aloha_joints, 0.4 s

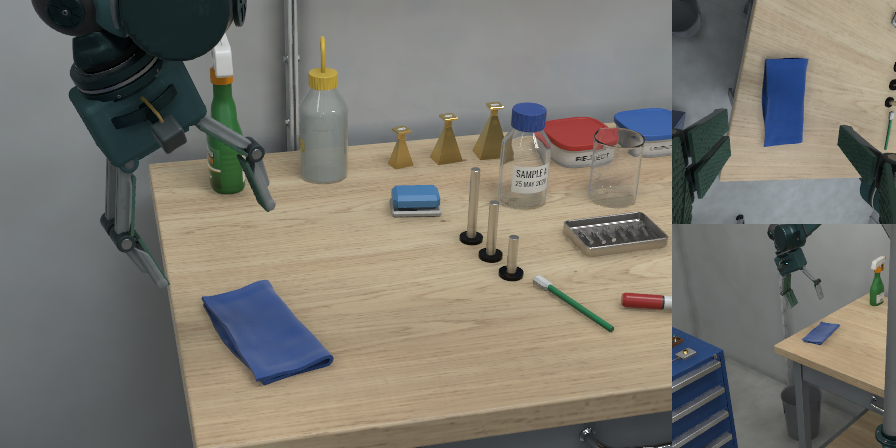R joints -28 47 123 -12 109 57, 844 372 155, -19 -32 -93, -47 -80 37, 130. Torso joints 260. Camera 153 1195 734, 48 -74 -47, -84 -54 0
[-0.494, 0.816, 2.147, -0.205, 1.897, 0.990, 0.79, 0.260]

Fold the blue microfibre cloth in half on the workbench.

done
